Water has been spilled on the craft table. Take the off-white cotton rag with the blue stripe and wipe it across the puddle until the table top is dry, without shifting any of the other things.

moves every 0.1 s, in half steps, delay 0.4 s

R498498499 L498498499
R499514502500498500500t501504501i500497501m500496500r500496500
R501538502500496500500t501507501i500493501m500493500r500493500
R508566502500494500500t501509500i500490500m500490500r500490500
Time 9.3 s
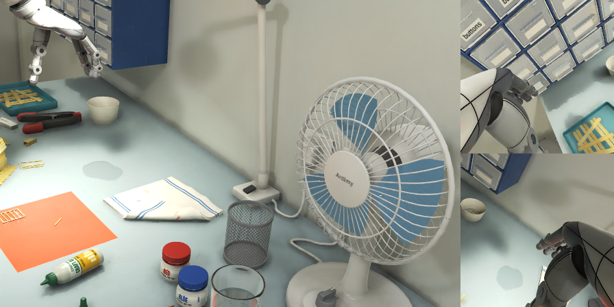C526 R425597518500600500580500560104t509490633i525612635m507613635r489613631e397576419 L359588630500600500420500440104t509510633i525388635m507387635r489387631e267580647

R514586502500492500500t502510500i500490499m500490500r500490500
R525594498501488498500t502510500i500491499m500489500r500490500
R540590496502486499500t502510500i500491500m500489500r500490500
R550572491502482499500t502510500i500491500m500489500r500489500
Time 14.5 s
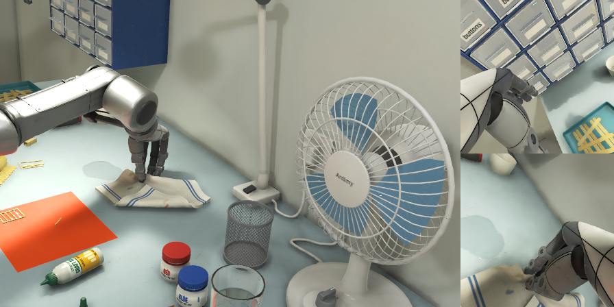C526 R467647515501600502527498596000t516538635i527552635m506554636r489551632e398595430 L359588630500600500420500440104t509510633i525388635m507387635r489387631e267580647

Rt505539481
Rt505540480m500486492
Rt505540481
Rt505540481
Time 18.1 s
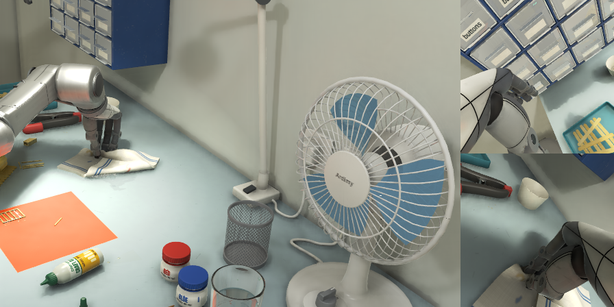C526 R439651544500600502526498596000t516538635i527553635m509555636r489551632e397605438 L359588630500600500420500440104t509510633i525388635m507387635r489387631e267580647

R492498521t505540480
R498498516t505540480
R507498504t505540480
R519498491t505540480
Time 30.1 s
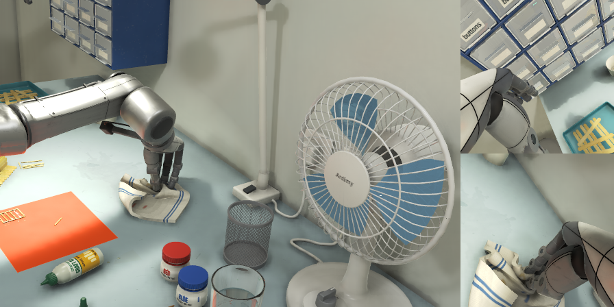C526 R476651510500600502527498596000t516538635i527553635m509555636r489551632e400595435 L360588630500600500420500440104t509510633i525388635m507387635r489387631e267580647

R437500541t505540480
R441498542t505540480
R446500541t505540480
R450500541t505540480
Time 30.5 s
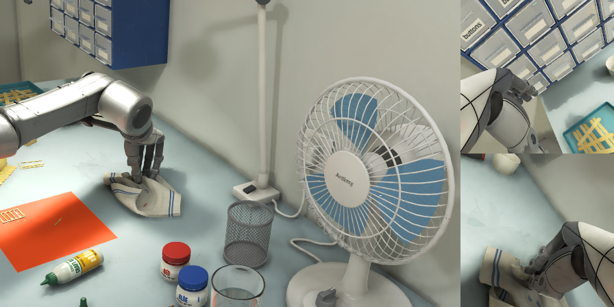C526 R466651517501600502527498596000t516538635i527553635m509555636r489551632e398596430 L359588630500600500420500440104t509510633i525388635m507387635r489387631e267580647

R454500540t505540480
R458500541t505540480
R462498542t505540480
R464498540t505540480
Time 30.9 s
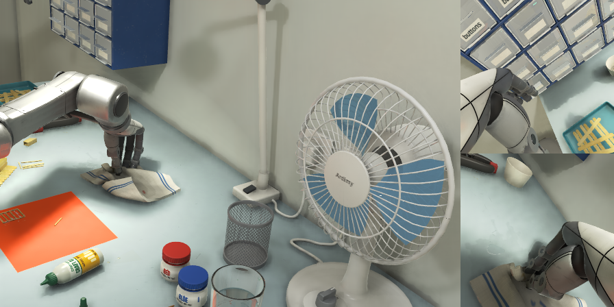C526 R454651526501600502527498596000t516538635i527553635m509555636r489551632e396599429 L359588630500600500420500440104t509510633i525388635m507387635r489387631e267580647

R465500538t505540480
R468498535t505540480
R473498530t505540480
R476500527t505540480
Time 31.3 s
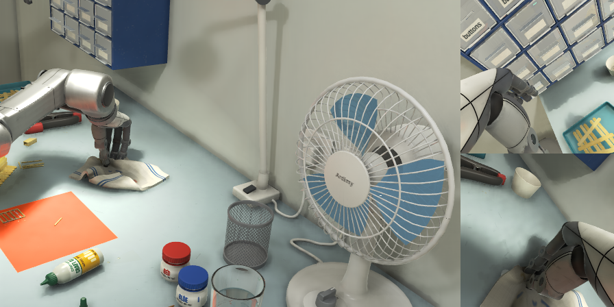C526 R446651534500600502527498596000t516538635i527553635m509555636r489551632e396602432 L359588630500600500420500440104t509510633i525388635m507387635r489387631e267580647

R479498523t505540480
R480498522t505540480
R482498522t505540480
R482498522t505540480
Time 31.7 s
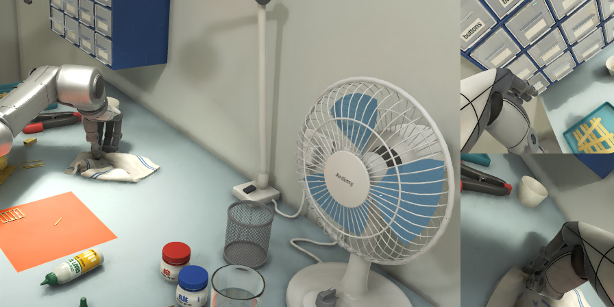C526 R439651542500600502527498596000t516538635i527553635m509555636r489551632e397604437 L359588630500600500420500440104t509510633i525388635m507387635r489387631e267580647

R482500522t505540480
R482500522t505540480e503502519
R484498523t505540480
R490498522t505540480
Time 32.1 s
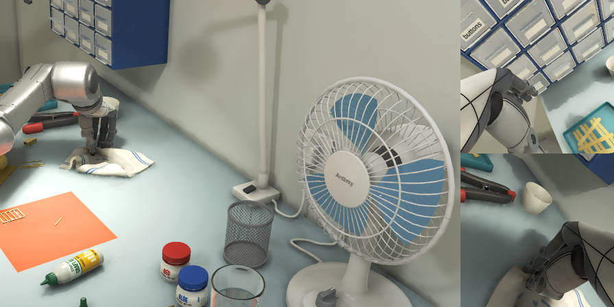C526 R435651548500600502526498596000t516538635i527553635m509555636r489551632e397606440 L359588630500600500420500440104t509510633i525388635m507387635r489387631e267580647

R496498522t505540480
R503500519t505540480
R508500517t505540480
R512498516t505540480
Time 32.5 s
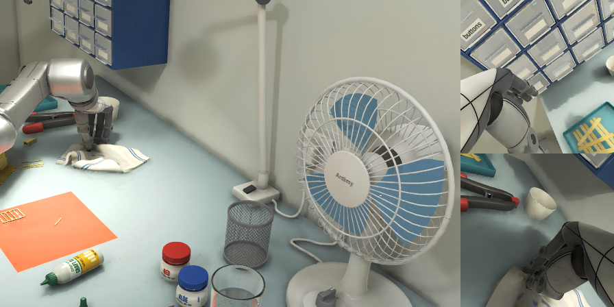C526 R432651553500600502526498596000t516538635i527553635m509555636r489551632e397606443 L359588630500600500420500440104t509510633i525388635m507387635r489387631e267580647

R517498513t505540480
R519498507t505540480
R521498499t505540480
R521498491t505540480
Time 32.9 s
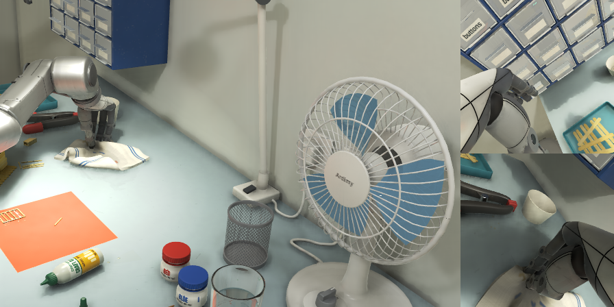C526 R433651557500600502526498596000t516538635i527553635m509555636r489551632e398607448 L359588630500600500420500440104t509510633i525388635m507387635r489387631e267580647

R519498484t505540480
R518498478t505540480
R519500476t505540480
R520500472t505540480
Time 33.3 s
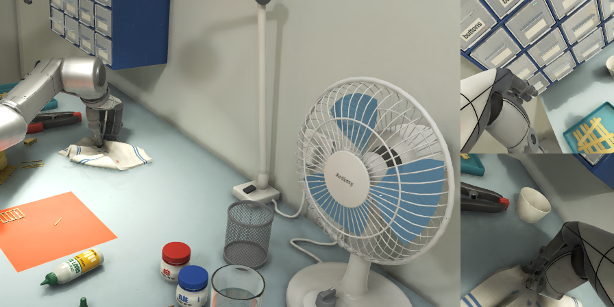C526 R438651558500600502526498596000t517538635i527553635m509555636r489551632e399606451 L359588630500600500420500440104t509510633i525388635m507387635r489387631e267580647

R526498465t505540480
R535498453t505540480
R543500445t505540480
R547500440t505540480
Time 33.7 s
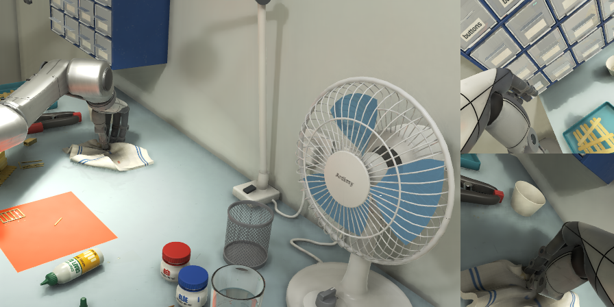C526 R442651554500600502526498596000t517539635i527553635m509555636r489551632e399605449 L359588630500600500420500440104t509510633i525388635m507387635r489387631e267580647

R545498440t505540480
R547498438t505540480
R547498438t505540480
R547498440t505540480
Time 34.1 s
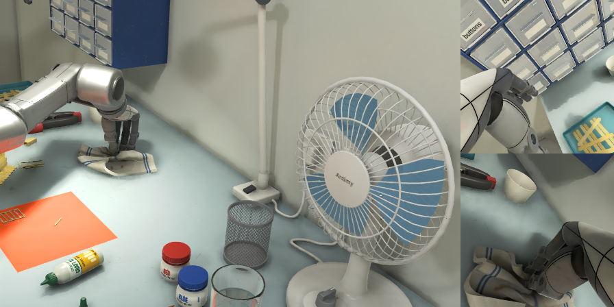C526 R450651543500600503526497596000t517539635i527553635m509555636r489551632e399602443 L359588630500600500420500440104t509510633i525388635m507387635r489387631e267580647

R545500441t505540480
R545498440t505540480
R545498441t505540480
R543498445t505540480
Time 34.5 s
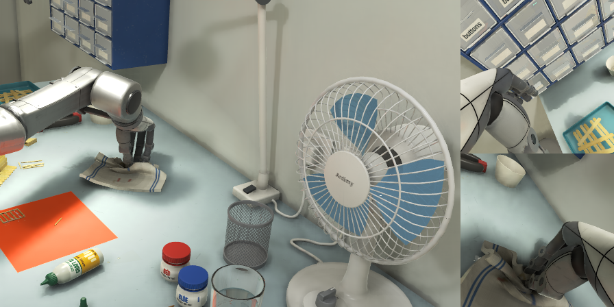C526 R460651530500600503526497596000t517539635i527553635m509555636r489551632e399599438 L359588630500600500420500440104t509510633i525388635m507387635r489387631e267580647

R541496449t505540480
R535494455t505540480
R526494465t505540480
R513494483t505540480
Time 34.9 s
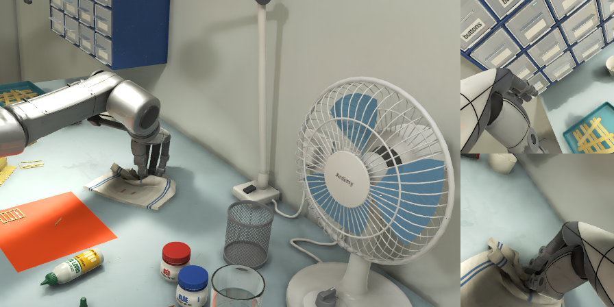C526 R470651518500600503526497596000t517539635i527553635m509555636r489551632e399597435 L359588630500600500420500440104t509510633i525388635m507387635r489387631e267580647

Rt505540480
R498496499t505540480
Rt505540480
Rt505540480
